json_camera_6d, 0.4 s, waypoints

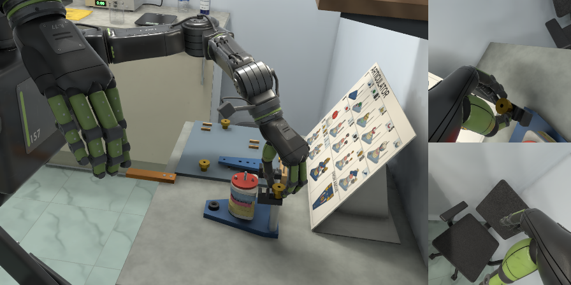R -146 -4 524, -7 87 49, 73 38 -57, 96, tips 15 -12 123, 21 106 124, 4 106 125, -13 107 122, -28 104 102. L 133 89 916, -6 87 50, -74 -37 56, 20, tips 15 -28 124, 23 -65 125, 6 -63 125, -10 -42 56, -22 -42 51. Base. Camera 645, 7 -87 -49
{"right": {"position": [-0.146, -0.004, 0.524], "rotation": [0.683, -0.321, 0.656, 0.727, 0.382, -0.570], "gripper": 0.096, "thumb": [0.015, -0.012, 0.123], "index": [0.021, 0.106, 0.124], "middle": [0.004, 0.106, 0.125], "ring": [-0.013, 0.107, 0.122], "little": [-0.028, 0.104, 0.102]}, "left": {"position": [0.133, 0.089, 0.916], "rotation": [-0.670, 0.335, -0.662, -0.740, -0.371, 0.561], "gripper": 0.020, "thumb": [0.015, -0.028, 0.124], "index": [0.023, -0.065, 0.125], "middle": [0.006, -0.063, 0.125], "ring": [-0.010, -0.042, 0.056], "little": [-0.022, -0.042, 0.051]}, "base": [0.000, 0.000, 0.000]}

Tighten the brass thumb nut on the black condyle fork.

{"right": {"position": [-0.145, -0.003, 0.524], "rotation": [0.683, -0.321, 0.656, 0.727, 0.381, -0.571], "gripper": 0.096, "thumb": [0.015, -0.012, 0.123], "index": [0.021, 0.106, 0.124], "middle": [0.004, 0.106, 0.125], "ring": [-0.013, 0.107, 0.122], "little": [-0.028, 0.104, 0.102]}, "left": {"position": [0.134, 0.090, 0.915], "rotation": [-0.983, 0.035, -0.179, -0.173, -0.485, 0.857], "gripper": 0.005, "thumb": [0.015, -0.043, 0.120], "index": [0.023, -0.058, 0.123], "middle": [0.006, -0.057, 0.122], "ring": [-0.010, -0.042, 0.056], "little": [-0.022, -0.042, 0.051]}, "base": [0.000, 0.000, 0.000]}
